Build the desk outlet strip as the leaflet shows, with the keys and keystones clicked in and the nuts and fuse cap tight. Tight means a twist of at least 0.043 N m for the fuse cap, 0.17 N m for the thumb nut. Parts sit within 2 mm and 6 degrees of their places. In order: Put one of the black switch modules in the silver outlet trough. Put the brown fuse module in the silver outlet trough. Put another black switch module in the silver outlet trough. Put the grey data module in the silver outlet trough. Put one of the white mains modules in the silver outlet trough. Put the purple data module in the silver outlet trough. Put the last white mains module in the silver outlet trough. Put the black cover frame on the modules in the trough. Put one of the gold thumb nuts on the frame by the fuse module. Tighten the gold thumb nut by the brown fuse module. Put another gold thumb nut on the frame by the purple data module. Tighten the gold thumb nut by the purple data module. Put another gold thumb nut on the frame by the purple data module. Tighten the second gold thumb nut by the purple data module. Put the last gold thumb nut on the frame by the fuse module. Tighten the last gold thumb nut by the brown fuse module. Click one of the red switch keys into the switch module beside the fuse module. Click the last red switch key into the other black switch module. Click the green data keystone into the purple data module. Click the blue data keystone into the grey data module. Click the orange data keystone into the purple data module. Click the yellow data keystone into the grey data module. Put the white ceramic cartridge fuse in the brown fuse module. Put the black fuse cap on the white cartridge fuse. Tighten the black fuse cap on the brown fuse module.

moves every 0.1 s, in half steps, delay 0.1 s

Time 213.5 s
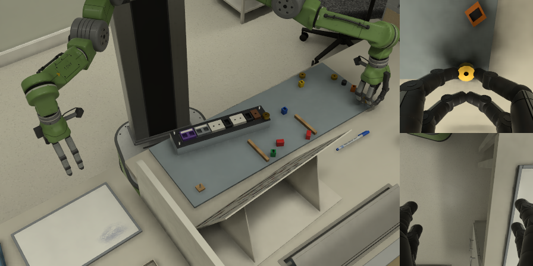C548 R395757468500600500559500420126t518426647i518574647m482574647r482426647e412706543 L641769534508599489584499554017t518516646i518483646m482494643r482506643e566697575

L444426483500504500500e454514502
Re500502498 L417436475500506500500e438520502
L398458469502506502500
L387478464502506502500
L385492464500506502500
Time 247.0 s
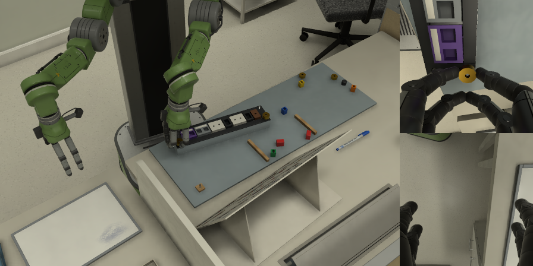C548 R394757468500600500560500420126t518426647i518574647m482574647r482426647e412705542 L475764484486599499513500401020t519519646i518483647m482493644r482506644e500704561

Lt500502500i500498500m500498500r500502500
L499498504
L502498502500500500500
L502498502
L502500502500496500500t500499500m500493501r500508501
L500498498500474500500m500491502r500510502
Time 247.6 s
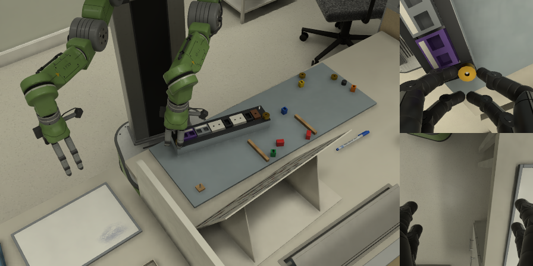C548 R394757468500600500559500420126t518426647i518574647m482574647r482426647e412705543 L475764485486599501499500400024t518521646i518481647m482491644r482508644e500704560

L503498495500444500500m500491502r500509502
L504498491498412500500
L507498489498390500500
L510498490498378500500r500502501
L514498491500374500500
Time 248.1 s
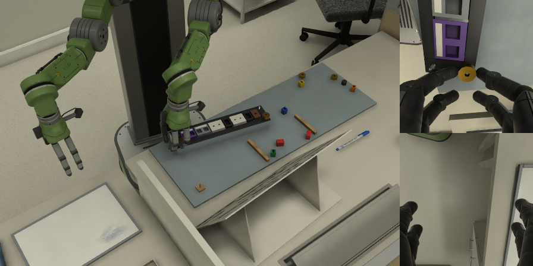C548 R394757468500600500559500420126t518426647i518574647m482574647r482426647e412705543 L476764483489599493553500415023t518520646i518481647m482482646r482518646e500703562

L516500493500374500500m500499501
L515498497498378500500t500498501i500503500m500501501r500498501
L514500501498398500500t500496500i500504500m500503500r500497500
L510498502498432500500t500500501i500501500m500501500r500499500
L500498502500508500500t500495498i500509497m500508497r500492497
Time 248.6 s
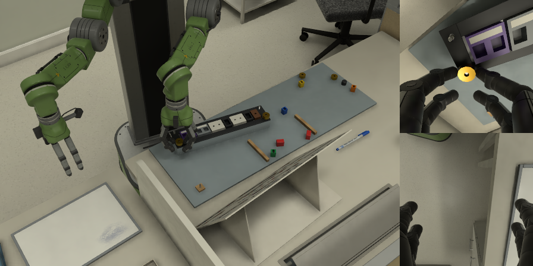C548 R394758468500600500559500420126t518426647i518574647m482574647r482426647e412705543 L480764481502599486600499510021t518518647i518481647m482483647r482517647e499700564

L491498504500578500500t500490496i500517493m500515494r500486494
L487498505500618502500t500486494i500521491m500519492r500482492
L486498507500626502500i500519492m500513494
L487498511500626500500t500486494i500520492m500509496r500490496
L489498514500626500500t500489496i500515494m500507497r500493497
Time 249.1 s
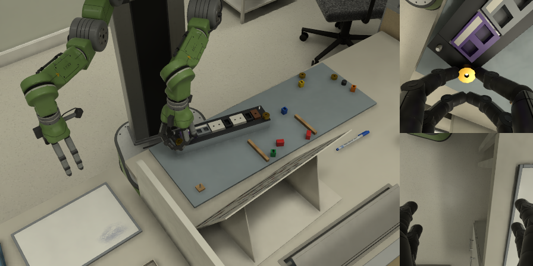C548 R394757468500600500560500420126t518426647i518574647m482574647r482426647e412705543 L477764482492599489579500439018t519517646i518484646m482494642r482506642e500703564

L492498517500628500500t500496499i500505498m500502499r500498499
L495498515500610500500t500501500i500499500m500499500r500501500
L499498506500526500500t500501500i500498500m500499500r500502500
L503498495500436500500t500502500m500499500r500502500
L508498490500386500500m500499500
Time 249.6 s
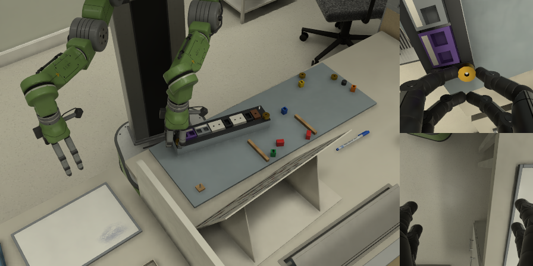C548 R394758468500600500559500420126t518426647i518574647m482574647r482426647e412705543 L475764484487599498516500401021t519519646i518482646m482493643r482507643e500703561

L511498488500374500500
L514500491500372500500
L516500493498374500500t499497500i500502500m500492504r500507504
L516500500500374500500t499498499m500495503r500505503e493494503
L515498499498390500500t500494498i500509497m500502500r500498500
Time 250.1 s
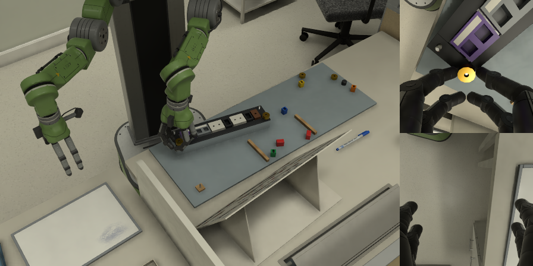C548 R394757468500600500559500420126t518426647i518574647m482574647r482426647e412705542 L478764481497599487597500477022t519519646i518481646m482489644r482511644e499701564

L506498501500472500500t500490496i500516494m500513495r500488495
L493498503500564500500t500488495i500519492m500517493r500484493
L487498505500616500500m500512495
L486498509500626500500t500488496i500519493m500510496r500489496
L487496511500626502500
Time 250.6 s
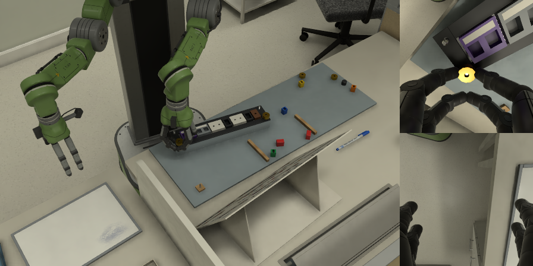C548 R394758468500600500559500420126t518426647i518574647m482574647r482426647e412705543 L478764481495599488591500458017t518516645i518484646m482495643r482506643e500702564

L488498516500626502500t500491497i500514495m500508497r500492497
L492498517500626500500t500497499i500505499m500503499r500498499
L496498516500612500500t500500499i500499499m500500499r500501499
L501498506500528500500t500501499i500498499m500499499r500502499
L503498495500436500500i500498499m500499499
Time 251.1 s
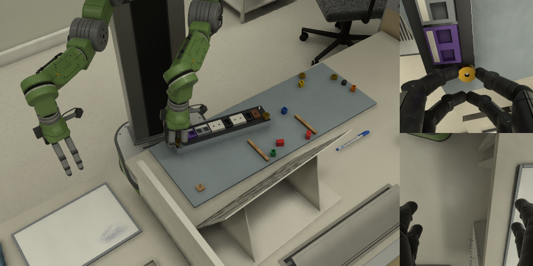C548 R394757468500600500560500420126t518426647i518574647m482574647r482426647e412705543 L475764484487599498516500401019t519518646i518483646m482494644r482507644e500704561

L507500489500384500500m500499500
L511498488500374500500
L514498493500374500500
L516498493498374500500t500500501i500500501m500492504r500507504
L515500497498374500500t500498501i500503501
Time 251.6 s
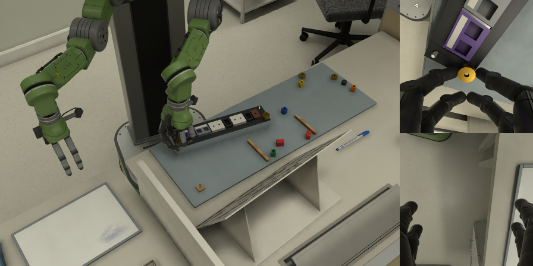C548 R394757468500600500559500420126t518426647i518574647m482574647r482426647e412705543 L478764481494599488590500457022t518519645i518481646m482492643r482508643e500702564

L515498499500390500500t500503501
L505498503500472500500t500499500i500503499m500503499r500499500
L493498503500564500500t500494497i500510496m500512495r500489496
L486500507500616500500t500488495i500517492m500519491r500482492
L486498507500626500500t500488495i500518492m500516492r500484492
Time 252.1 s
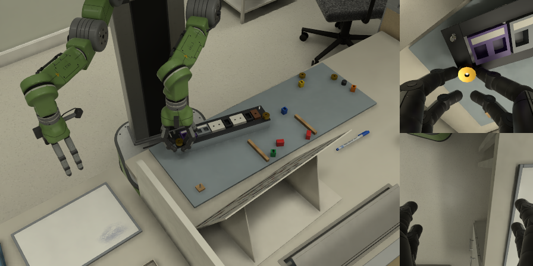C548 R394758468500600500559500420126t518426647i518574647m482574647r482426647e412705543 L478764481497599487598500479019t519518646i518483646m482492644r482509644e499701564

L487498511500628500500t500488496i500518493m500512495r500488495
L489498514500626502500t500491497i500513495m500509496r500491496
L492498517500626502500t500497499i500505499m500503499r500497499
L496498518500618500500t500501500i500499500m500499500r500501500
L497498512500578500500t500501500i500498500m500498500r500501500
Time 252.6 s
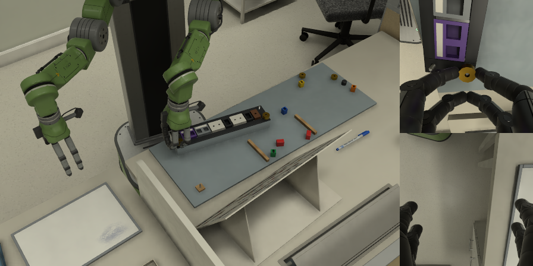C548 R394757468500600500560500420126t518426647i518574647m482574647r482426647e412705543 L475764484487599497524500403019t519518646i518483646m482495643r482507644e500703561

L499498506
hold
L501498504500500500500
L502500502500492500500
L503500497500454500500t500499499
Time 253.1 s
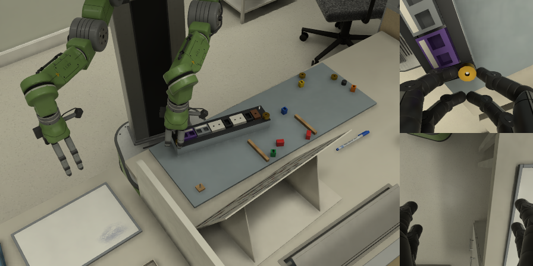C548 R394757468500600500559500420126t518426647i518574647m482574647r482426647e412705543 L475764485486599500501500400023t519520646i518481646m482493643r482508644e500703560

L504500493500412500500i500501500
L506500491500390500500
L508500490500384500500i500502500
L512498490498384500500
L514498493498384500500
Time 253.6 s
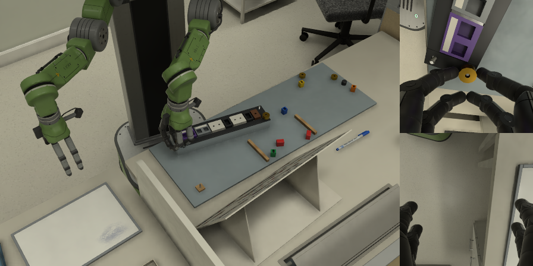C548 R394757468500600500559500420126t518426647i518574647m482574647r482426647e412705543 L476764482491599491574500432022t519520645i518482646m482493643r482508644e500702563

L515498497500384500500t499499500e495494503
L515498499500392500500e493494496
Re500504498 L510498500500430500500
L504500501500470500500t500499500
Lt501499500i500502499
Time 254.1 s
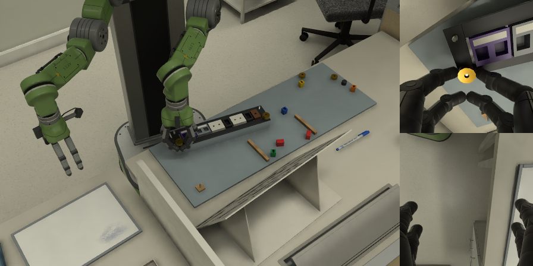C548 R394758468500600500560500420126t518426647i518574647m482574647r482426647e412706542 L480764481501599487600500509022t518519645i518482646m482493643r482508644e499701564

hold
L502498502498502500500
L502496500i500503499
hold
hold
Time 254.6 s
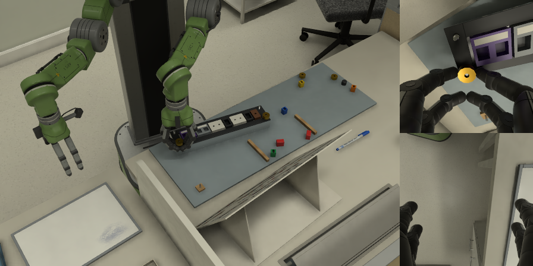C548 R394757468500600500560500420126t518426647i518574647m482574647r482426647e412706542 L480764481501599486600500508022t519519645i518482646m482493643r482508644e499701564

L502498500
Lt500501501i500501500m500495503r500505502
Lt500489497i500517494m500511496r500488496
Lt500477490i500533483m500527485r500472484
Lt500477489i500535481m500529482r500470482
Lt499484493i500525488m500518490r500482490
Lt499486494i500524489m500517491
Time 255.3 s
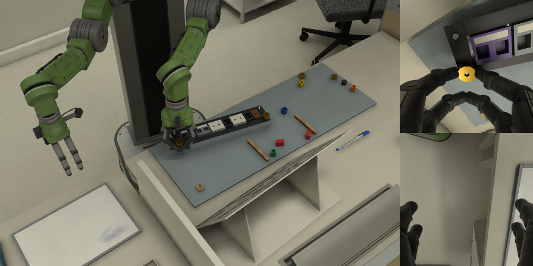C548 R394757468500600500559500420126t518426647i518574647m482574647r482426647e412706542 L480764480501599486600500508018t519517645i518483645m482495643r482505643e499701564

Lt499482492i500529486m500521488r500479488
Lt500479490i500533482m500525484r500475484
Lt500476487i500536478m500529480r500471480
Lt500473486i500540475m500532477r500468477
L502498502500506500500t500472484i500541473m500533475r500467475
L500498502500514500500
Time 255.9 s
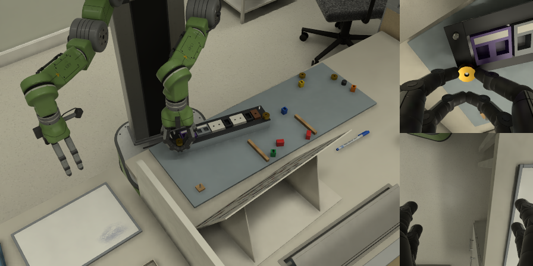C548 R394758468500600500559500420126t518426647i518574647m482574647r482426647e412706542 L480764480501599486600500509017t519516645i518484645m482495643r482505643e499701564

L500498502500520500500t500473485
L499496504500522500500
L497498503500524500500
L497498503500524500500
L499496504500518500500
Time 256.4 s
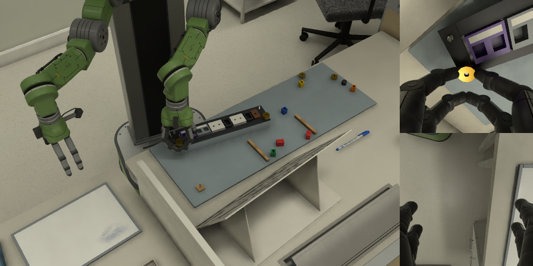C548 R394758468500600500559500420126t518426647i518574647m482574647r482426647e412706542 L479764480499599486600500490016t519516645i518484645m482495643r482505643e499702564

hold
L502498502
L502498502500502500500
hold
hold
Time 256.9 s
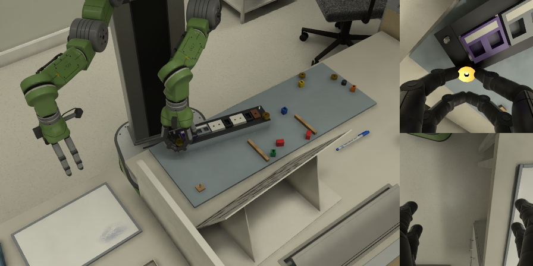C548 R394757468500600500559500420126t518426647i518574647m482574647r482426647e412706542 L479764480498599486599500484016t519516645i518484645m482495643r482505643e499702564

L502496502500510500500
L499496504500520500500
L499498504498524500500
L499498504500526500500
L499496504500526500500
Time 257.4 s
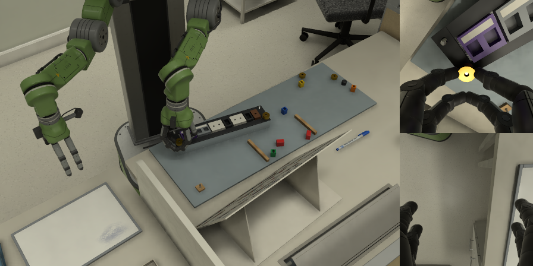C548 R394758468500600500559500420126t518426647i518574647m482574647r482426647e412706542 L478764481496599486596500472016t519516645i518484645m482495643r482505643e500702564

L499498504500526500500
L499498504500526500500
L499498506500526500500
L499498504500526500500
L497498503500524500500
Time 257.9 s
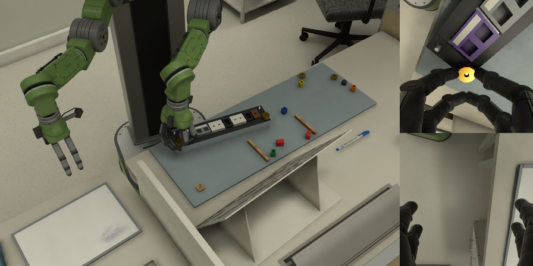C548 R394757468500600500559500420126t518426647i518574647m482574647r482426647e412706542 L477764481494599488589500454017t519516645i518484645m482495643r482505643e500703564

L498496500500516500500
hold
hold
L497496497498506502500
L497496497498514502500
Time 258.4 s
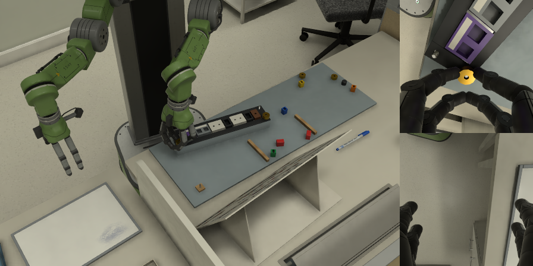C548 R394757468500600500560500420126t518426647i518574647m482574647r482426647e412706542 L477765482493599489583500444014t519515644i518485645m482495643r482505643e500703564

L496496499498518500500
L496496499500516500500
L497496497500510500500
hold
L497496497498502502500
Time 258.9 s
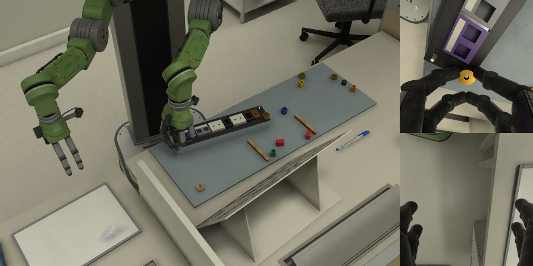C548 R394757468500600500560500420126t518426647i518574647m482574647r482426647e412706542 L477765482492599490576500435014t520515644i518485645m482495643r482505643e500703563

hold
hold
L497496495t499481491i500532483m500526483r500474483
Lt500493497i500512495m500510495r500490495
L497496495t500501500i500500501m500500501r500501500
L497496495498498500500t500501500i500499500m500499500
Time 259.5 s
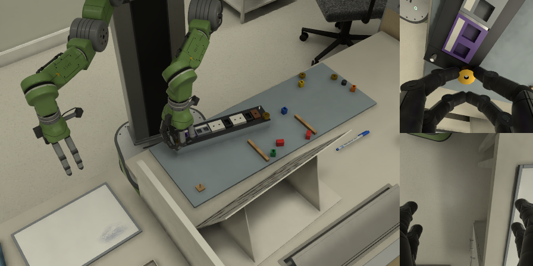C548 R394757468500600500559500420126t518426647i518574647m482574647r482426647e412706542 L477764482491599490575500434017t520516644i518483645m482494644r482506643e500703563

L499498496500482500500t499501500m500499500r500501500
L503498497500468500500
L504498499500458500500
L504498499498460500500
L504498501498474500500i500504498
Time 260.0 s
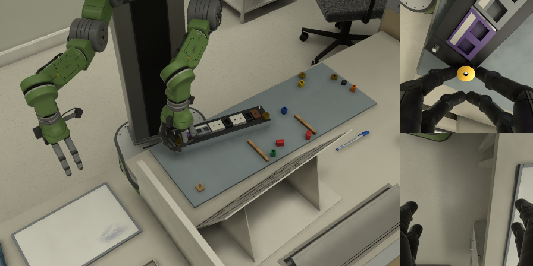C548 R394758468500600500559500420126t518426647i518574647m482574647r482426647e412706542 L477764481494599488588500453022t519518645i518480646m482493644r482507644e500703563

hold
Li500504498
L502500502500500500500t501499499i500504499
Li500505499
hold
L502500502502500502500t499504502i500499501m500496503r500504503
Lt498493498i500515495m500511496r500489496
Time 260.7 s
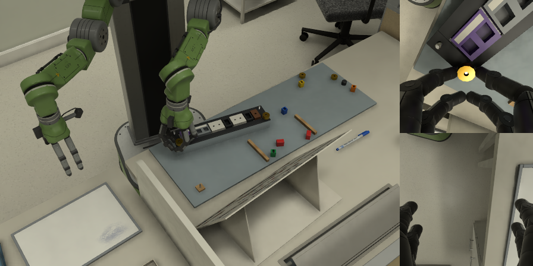C548 R394757468500600500559500420126t518426647i518574647m482574647r482426647e412706542 L478764481495599487592500460022t520519645i518481646m482492644r482508644e500702564

Lt498480492i500531485m500527484r500473484
Lt499471484i500542473m500538471r500462471
Lt500473485i500540474m500535473r500465473
Lt500472485i500542473m500536473r500464473
Li500541474
Lr500465474
L501498504
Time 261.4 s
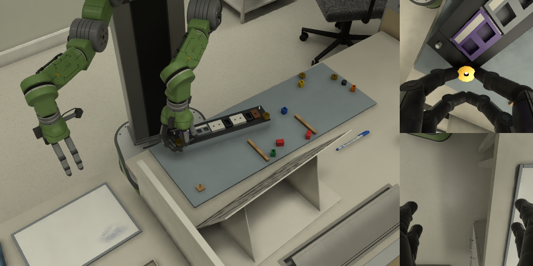C548 R394758468500600500560500420126t518426647i518574647m482574647r482426647e412706542 L478764481494599488592500461016t519516644i518483645m482495643r482505643e500702563

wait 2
L501498504500510500500
L499498504500520500500
L499498506500524500500
L499498506500524500500
L501498506500516500500
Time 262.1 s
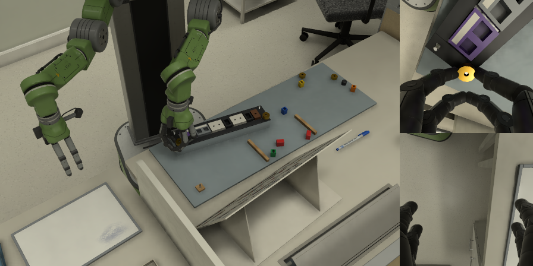C548 R394758468500600500559500420126t518426647i518574647m482574647r482426647e412706542 L477764481493599488587501450017t519516644i518483645m482495643r482505643e500703563

hold
hold
L503498507500512500500
L500498508500522500500
L502498509500526498500
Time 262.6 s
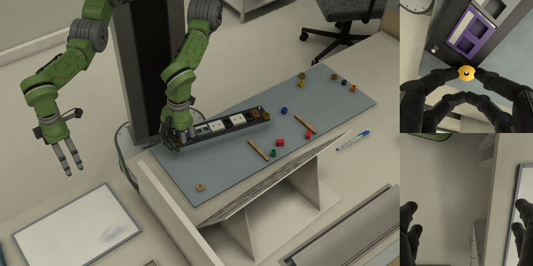C548 R394758468500600500559500420126t518426647i518574647m482574647r482426647e412706543 L477764481491599489583501444016t519516644i518484645m482495643r482505643e500703563

L502498509500524498500
L504498509500526498500
L504498509500524500500
L506498508500516500500
hold
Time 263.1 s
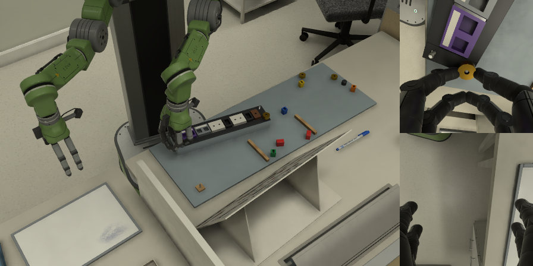C548 R394758468500600500559500420126t518426647i518574647m482574647r482426647e412706543 L475764481489599490568500427016t519515644i518484645m482495643r482505643e500703563

hold
hold
L502498502500500500500
hold
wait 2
L502498502
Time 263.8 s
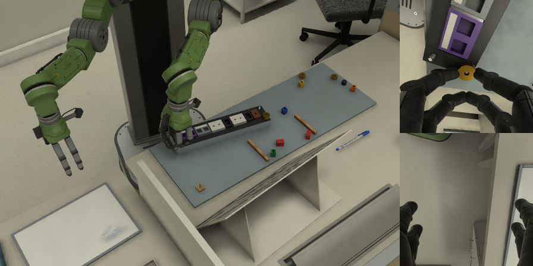C548 R394757468500600500560500420126t518426647i518574647m482574647r482426647e412706543 L476764482489599491567501426016t519515644i518484645m482495643r482505643e500703563

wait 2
Li499541474
Li499541474
Li499541474
Li499541474
Li498541474
Li498541474
Lt500484493i499525488m500522487r500478487
L503498503t500499499i500503499m500502499r500498499
Lt500501500i500499500m500499500r500501500
Lt500501500i500499500m500499500r500501500
L505500503500492498500
L506500501500474498500
L504498499500458500500
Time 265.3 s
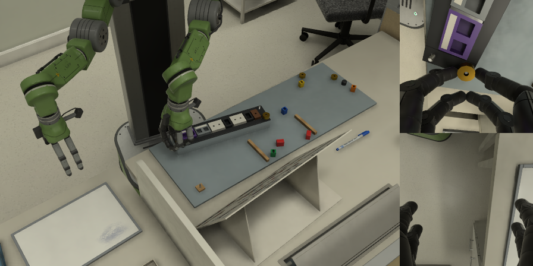C548 R394757468500600500559500420126t518426647i518574647m482574647r482426647e412706542 L476764482490599491568500427021t519518645i518481646m482493644r482507644e500703563

L504498499500452502500
L504498499500460500500i500502499
hold
L502498500500494500500t500499499i500503499
hold
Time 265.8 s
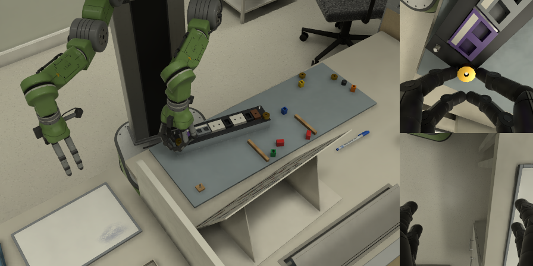C548 R394757468500600500560500420126t518426647i518574647m482574647r482426647e412706542 L477764481493599488588500452022t519518645i518481645m482493644r482507644e500702563

Li500503499
hold
L501498504498500500500i500504499
Lt500500501i500505499m500501500r500499500
L500498502498500500500t500488496i500522491m500518491r500482491
L500498502t500476489i500536480m500532479r500468479
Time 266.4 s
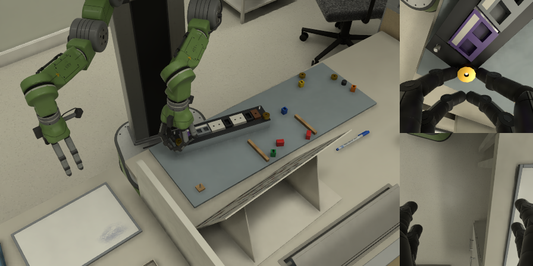C548 R394757468500600500559500420126t518426647i518574647m482574647r482426647e412706542 L477764481493599488588500453021t519519644i518481645m482493644r482507644e500703564

L502498502t500472485i500540475m500536473r500464473
Lt500471485i500540475m500536473r500464473
Li500540475m500536473
hold
Lt499473485
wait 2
L500498502500504500500
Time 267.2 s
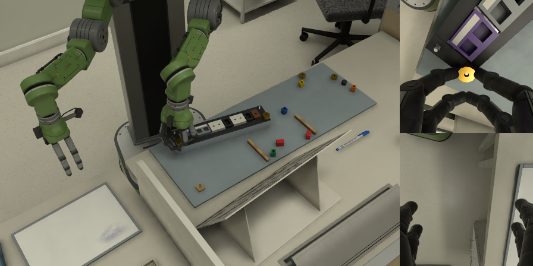C548 R394757468500600500560500420126t518426647i518574647m482574647r482426647e412706542 L477764481494599487588500453017t519516644i518483645m482495643r482504643e500703564

L500498502500510500500
L500498502500514500500
L500498502500516500500
L500498502500512500500
L500498502498508500500
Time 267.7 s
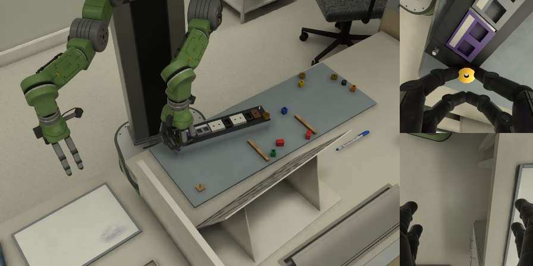C548 R394757468500600500560500420126t518426647i518574647m482574647r482426647e412706542 L477764482493599488583500445016t519516644i518484645m482495643r482504643e500703564

L498496500
hold
L498498498500500500500
hold
hold
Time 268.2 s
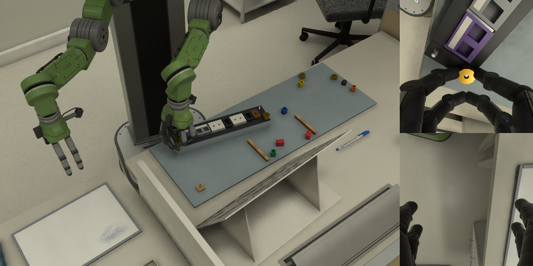C548 R394757468500600500560500420126t518426647i518574647m482574647r482426647e412706542 L477765482493599488583499444016t518516644i518484645m482495643r482504643e500703564

L495496497500510500500t500472484i500541473m500538471r500463471
L493496496500520502500t500471483i500543472m500539470r500462470
L492496498498524502500
L492496498498524502500
hold
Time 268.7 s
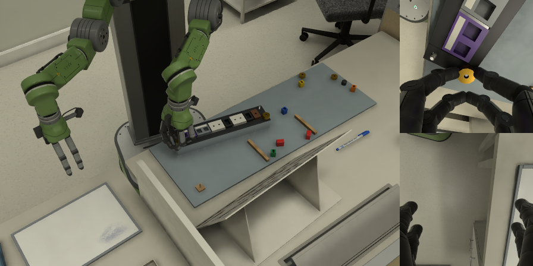C548 R394757468500600500560500420126t518426647i518574647m482574647r482426647e412706542 L477765482491599489575499434015t520515644i518484645m482495643r482504643e500703564

hold
hold
L496496499t499484493i500524489m500522487r500478487
L496496501t500499500i500501500m500501500r500499500
Lt500501500i500499500m500499500r500501500
L496498501500498500500t500501500i500499500m500499500
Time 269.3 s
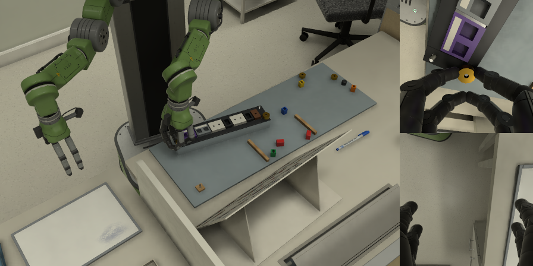C548 R394757468500600500559500420126t518426647i518574647m482574647r482426647e412706542 L476764482491599490572500431018t520517645i518483645m482494644r482506644e500703564

L500500500500486500500r500500499
L504500501500472500500t500499499
L504498501500464500500
L504498501498464500500t500498499
L504500501498476500500
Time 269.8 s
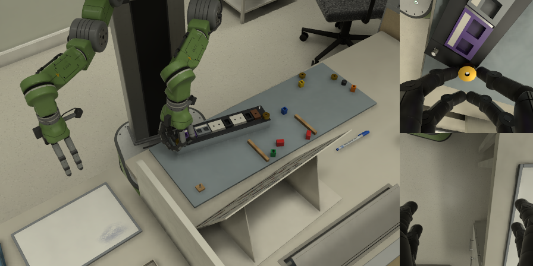C548 R394757468500600500559500420126t518426647i518574647m482574647r482426647e412706542 L477764481493599488584500446022t520520645i518482646m482493644r482507644e500703564

Lt500497499
Lt500497499
hold
Lt500496498i500502499
L502498502502496502500t500496499
L502498500502494502500t499504502i500498501m500496502r500504503
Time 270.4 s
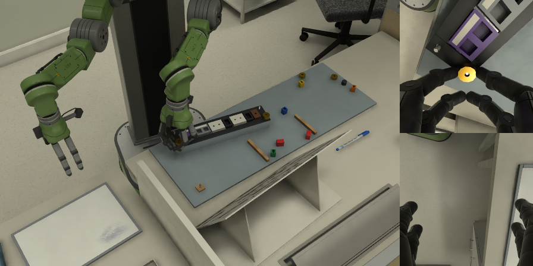C548 R394758468500600500560500420126t518426647i518574647m482574647r482426647e412706542 L477764481494599487588500453021t520518644i518482645m482493644r482507644e500703564

Lt499493499i500515495m500512495r500489496
L502498502500498500500t499481492i500531484m500528483r500473484
Lt499475488i500538479m500534477r500467477
Lt499479490i500531483m500528482r500473482
Lt499477488i500534480m500531478r500470479
